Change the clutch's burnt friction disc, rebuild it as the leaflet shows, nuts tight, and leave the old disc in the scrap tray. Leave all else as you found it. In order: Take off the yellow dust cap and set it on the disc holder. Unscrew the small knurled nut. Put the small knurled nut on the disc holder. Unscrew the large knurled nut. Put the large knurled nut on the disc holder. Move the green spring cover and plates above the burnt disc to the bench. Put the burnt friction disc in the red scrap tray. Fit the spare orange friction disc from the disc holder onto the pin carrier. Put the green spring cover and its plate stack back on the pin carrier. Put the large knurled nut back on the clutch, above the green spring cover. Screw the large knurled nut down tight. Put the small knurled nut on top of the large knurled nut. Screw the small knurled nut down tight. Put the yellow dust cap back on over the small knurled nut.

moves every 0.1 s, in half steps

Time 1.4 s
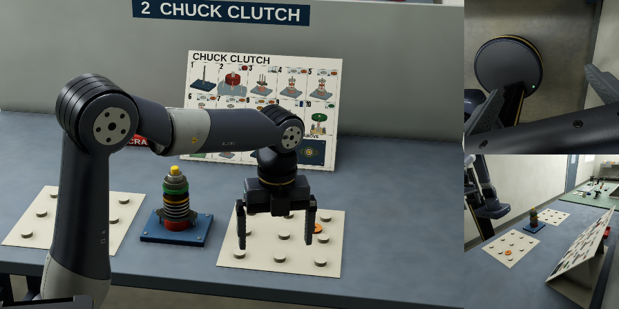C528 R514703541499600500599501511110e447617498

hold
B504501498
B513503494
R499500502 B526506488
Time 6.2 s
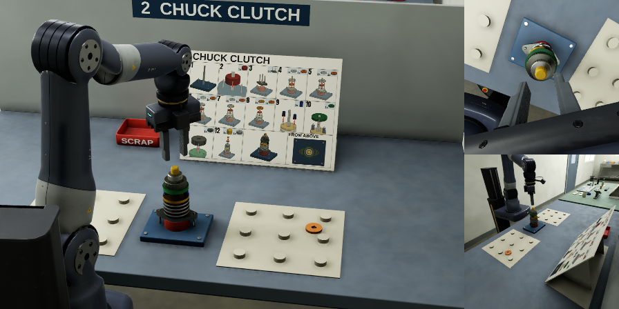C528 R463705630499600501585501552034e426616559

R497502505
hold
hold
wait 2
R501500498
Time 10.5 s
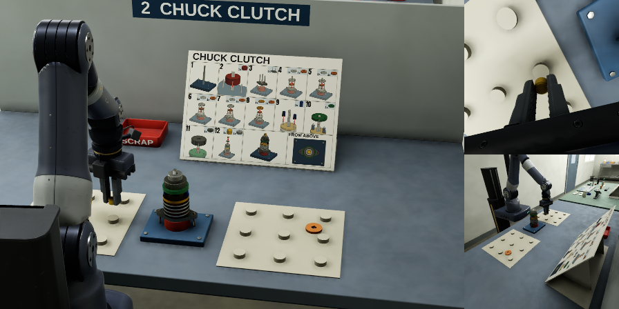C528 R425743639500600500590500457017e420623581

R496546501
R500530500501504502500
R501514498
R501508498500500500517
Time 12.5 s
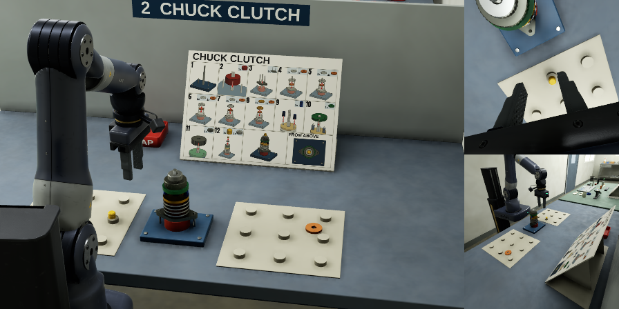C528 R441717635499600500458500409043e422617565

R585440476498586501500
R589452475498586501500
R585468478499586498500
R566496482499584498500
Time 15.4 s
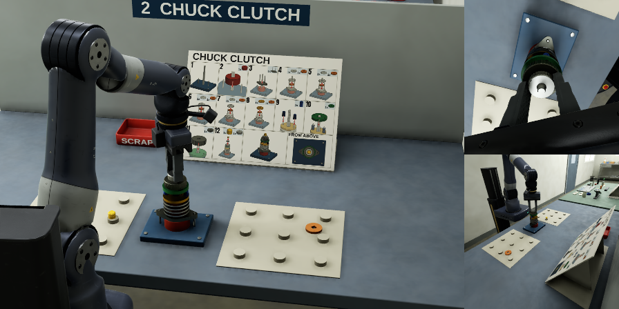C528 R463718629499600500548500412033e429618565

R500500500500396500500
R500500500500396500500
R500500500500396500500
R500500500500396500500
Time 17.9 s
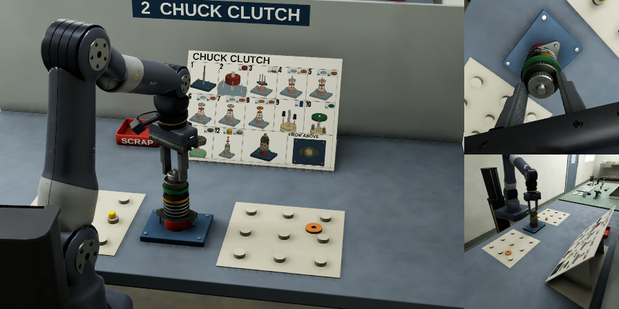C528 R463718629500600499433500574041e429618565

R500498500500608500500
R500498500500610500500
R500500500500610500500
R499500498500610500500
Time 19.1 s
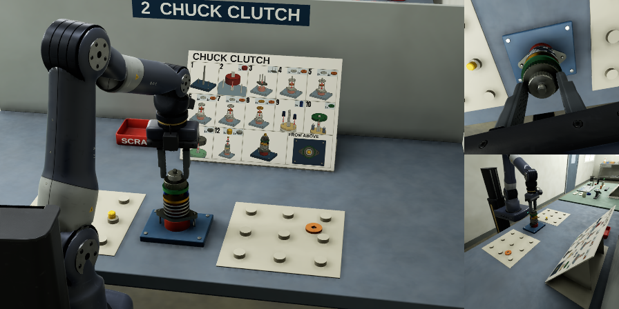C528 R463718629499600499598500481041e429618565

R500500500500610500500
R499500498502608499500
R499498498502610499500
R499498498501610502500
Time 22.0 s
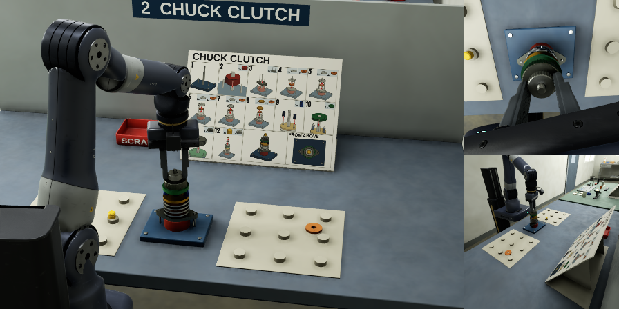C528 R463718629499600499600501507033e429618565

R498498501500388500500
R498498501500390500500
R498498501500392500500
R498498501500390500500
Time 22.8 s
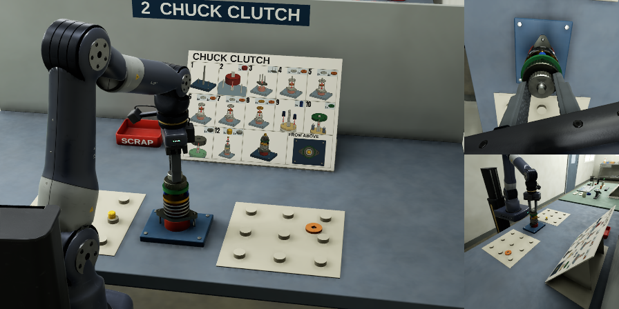C528 R463718629500600500482500598033e429618565

R498498499500392500500
R498498499500398500510
R498498499500434500508
R498498499500478500500
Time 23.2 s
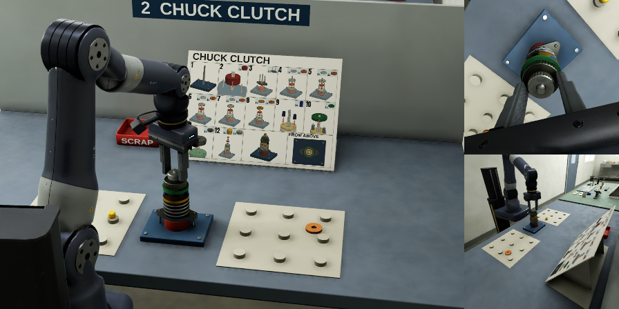C528 R463718629500600500424500565041e429618565

hold
R501500498500508500500
R501500498500546500500
R500500500500588500500
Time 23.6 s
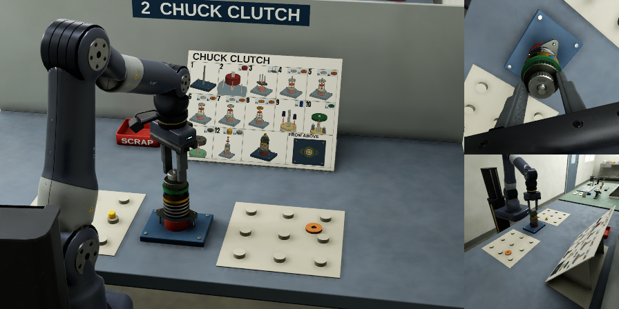C528 R463718629500600500440500580041e429618565

R500500500500606500500
R500500500500610500500
R499500498500612500500
R499498498500610500500
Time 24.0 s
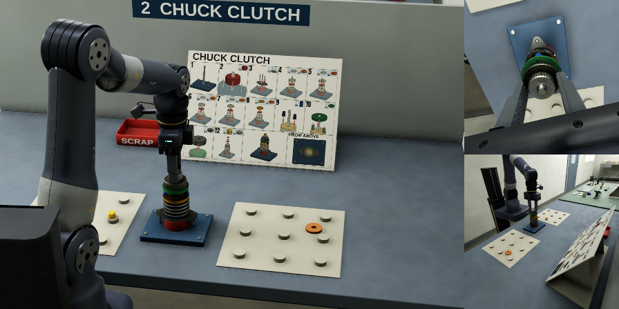C528 R463718629500600499520501598041e429618565

R500498500500610500500
R500500500500610500500
R500500500501610502500
R499500498501610502500
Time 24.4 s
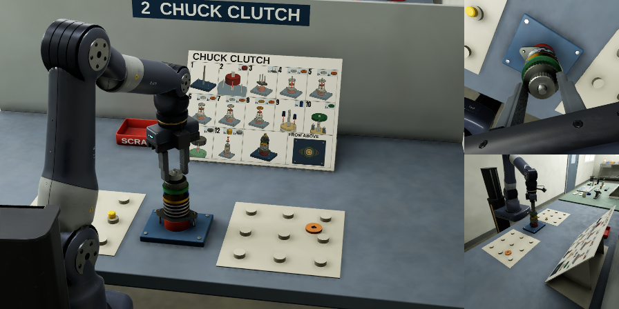C528 R463718630499600500580501560041e429618565

R501500498500608500500
R502498499500608500500
R500498500500608500500
R500500500500610500500
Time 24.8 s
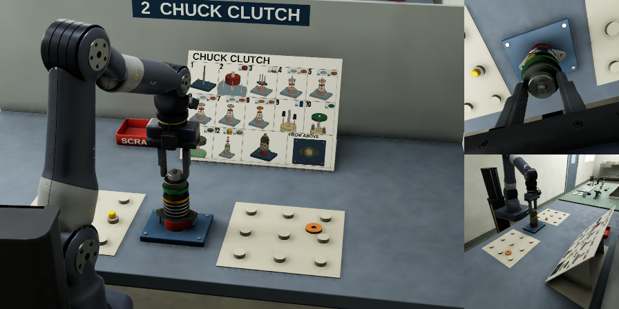C528 R463718629499600500596501471041e429618565

R499500498500610500500
R499500498500610500500
R500498500500610500500
R500500500500610500500
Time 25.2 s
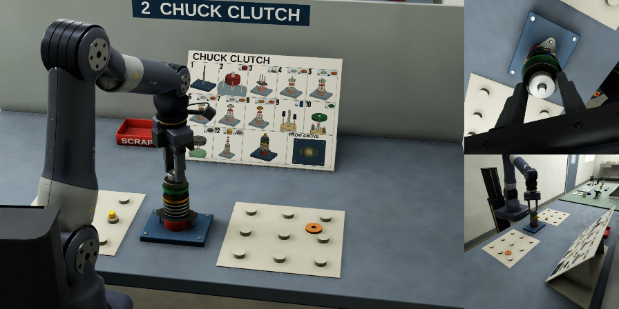C528 R463718629500600500542500409041e429618565

R500500500500608500500
R499500498500608500500
R499498498500610500500
R502498499502602499500
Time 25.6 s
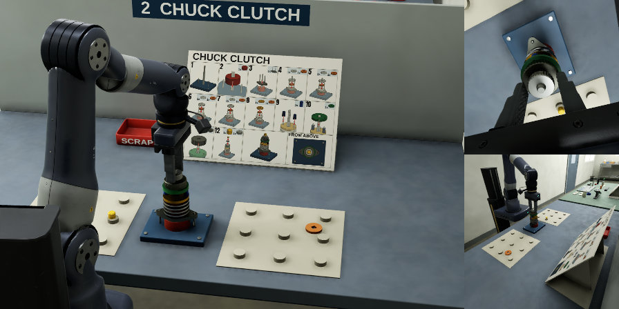C528 R463718629500600499471499404041e429618565

R502500499502562499500
R499500498501524502500
hold
R500500500500500500480
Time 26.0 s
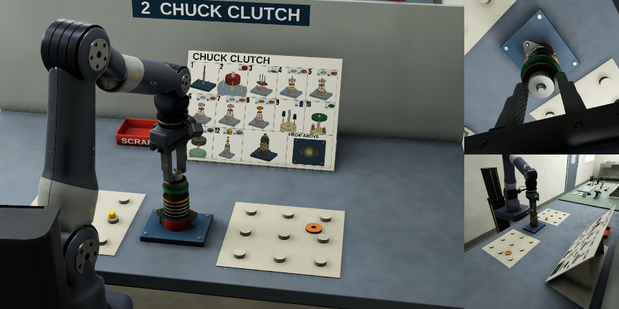C528 R463718629499600500445499416041e429618565

hold
hold
hold
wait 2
R499498498500452500500
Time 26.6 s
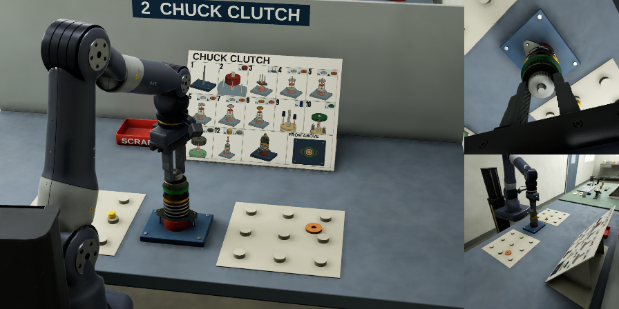C528 R463718629499600500445499416032e429618565

R499498498500406500500
R500498500500392500500
R500498500500390500500
R500498500502390499500
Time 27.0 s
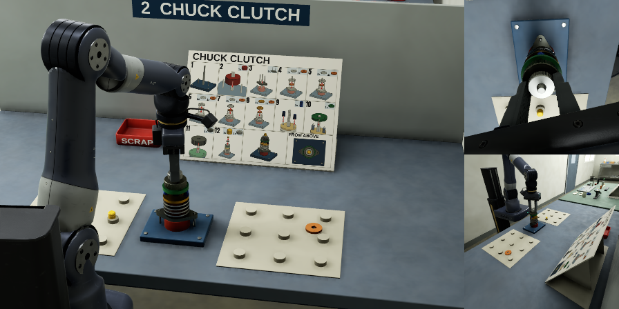C528 R463718629499600500518500402032e429618565

R500498500502390499500
R500498500500390500500
R500498500500390500500
R500498500500388500500
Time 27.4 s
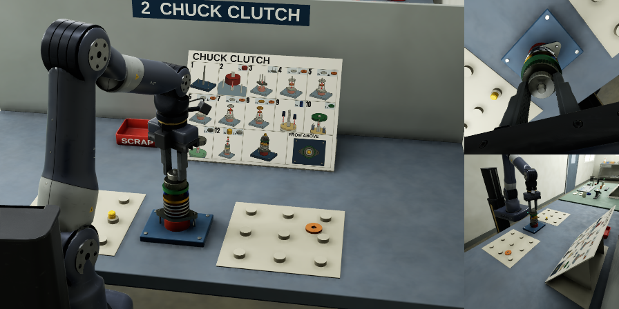C528 R463718629499600500585500447032e429618565

R500498500500390500500
R500498500500390500500
R500498500500390500500
R498498501500392500500
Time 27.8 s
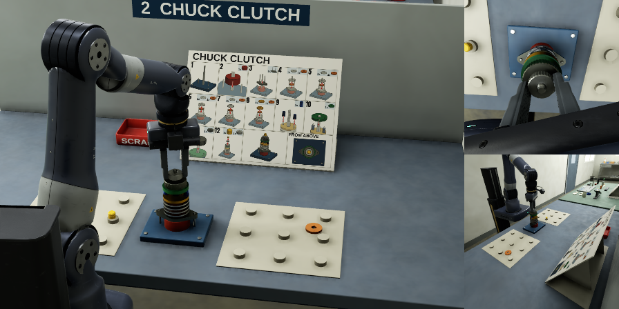C528 R463718629499600499596501528032e429618565

R498498501500390500500
R498498501500390500500
R498498501500390500500
R498498501500390500500
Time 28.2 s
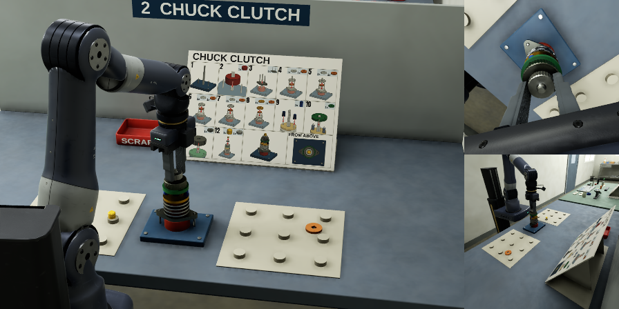C528 R463718629500600499544501590032e429618565

R498498501500390500500
R498498501500390500500
R498498499500390500500
R498498499500390500500
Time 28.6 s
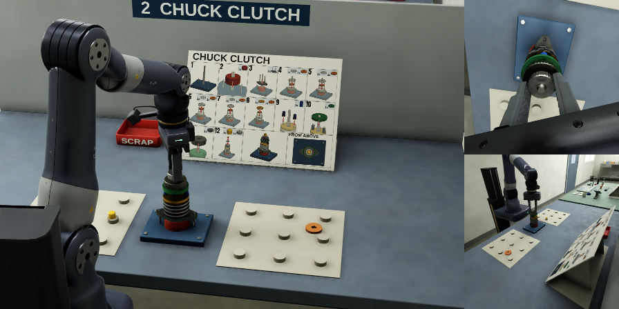C528 R463718629500600500463500593032e429618565

R498498499500396500510
R498498499500436500509
R499498498500478500500
hold
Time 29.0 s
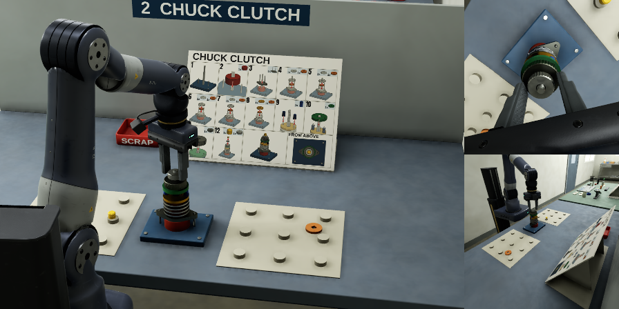C528 R463717629500600500423500564041e429618565

R500500500500508500500
R500500500500546500500
R499500498500588500500
R499500498500606500500
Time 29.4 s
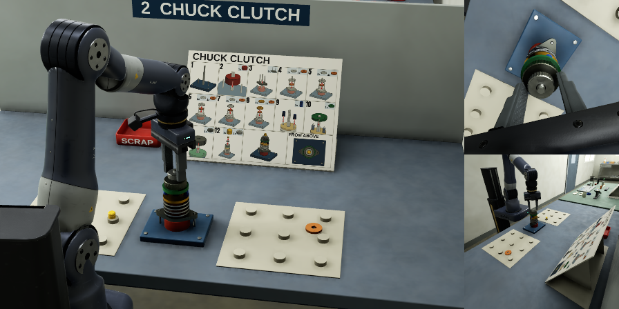C528 R463717630500600500440500580041e429618565

R500500500500610500500
R500500500501610502500
R499498498501612502500
R501498498500610500500
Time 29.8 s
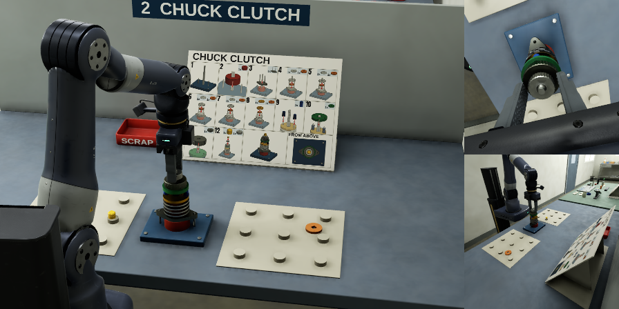C528 R463717629499600500530500595041e429618565

R502500499500608500500
R500500500500608500500
R499500498500610500500
R499500498500610500500
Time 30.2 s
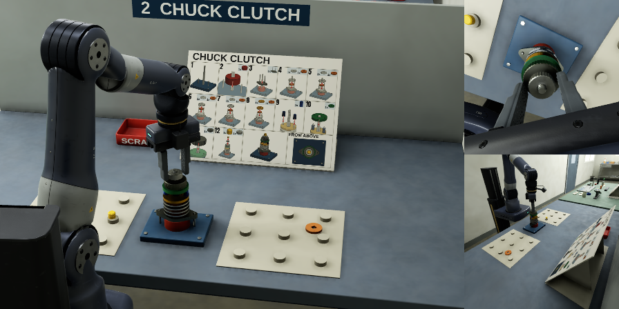C528 R463718629500600500591500542041e429618565

R500498500500608500500
R500498500501610502500
R500500500501610502500
R499500498500608500500
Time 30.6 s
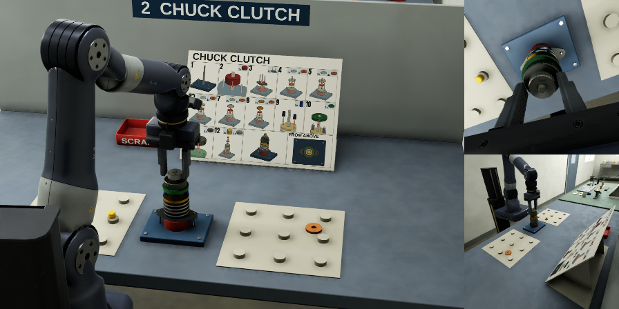C528 R463717629499600500596501471041e429618565

R500500500500610500500
R500500500500610500500
R502500499500610500500
R499498498500608500500
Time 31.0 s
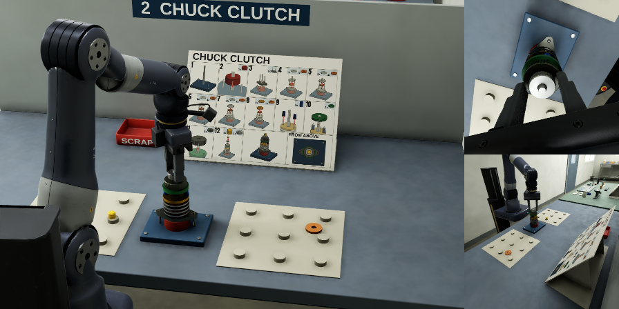C528 R463718630500600500542500409041e429618565

R499498498501608502500
R500500500501610502500
R502500499500602500500
R499500498500564500500
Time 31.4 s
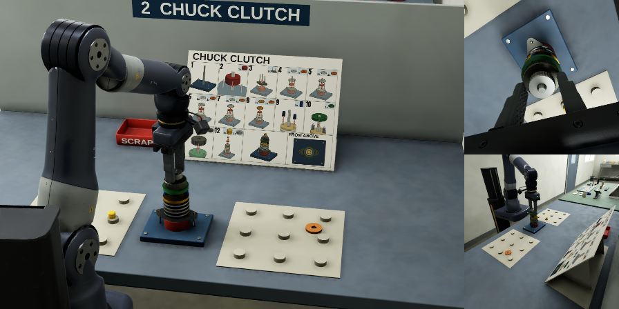C528 R463718629499600500454499411041e429618565

R499498498
hold
R500500500500500500479
R500500500
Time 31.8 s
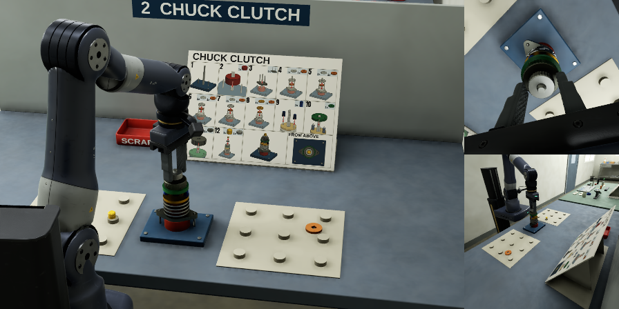C528 R463717629499600500445499416036e429618565

hold
hold
hold
hold
R499498498500454500500
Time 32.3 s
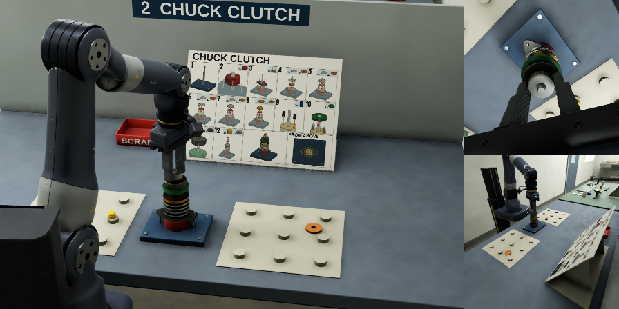C528 R463717629499600500445499416033e429618565

R499498498499406498500
R500498500500390500500
R500498500500390500500
R500498500502390499500
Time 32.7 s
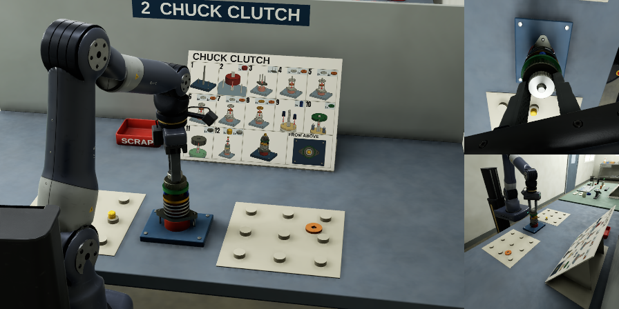C528 R463717629499600500519500402033e429618565

R500498500500390500500
R500498500500392500500
R500498500502390499500
R500498500500390500500
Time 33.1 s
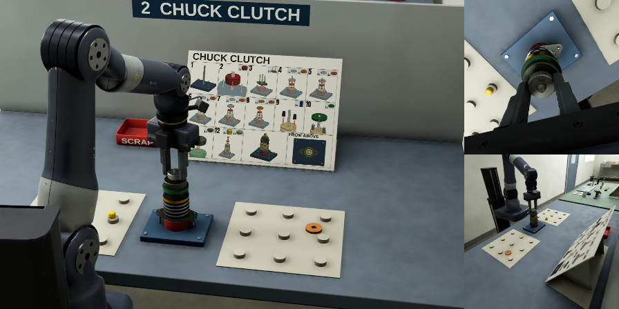C528 R463717629499600500590500457033e429618565

R500498500500392500500
R500498500500390500500
R500498500500390500500
R498498501500388500500
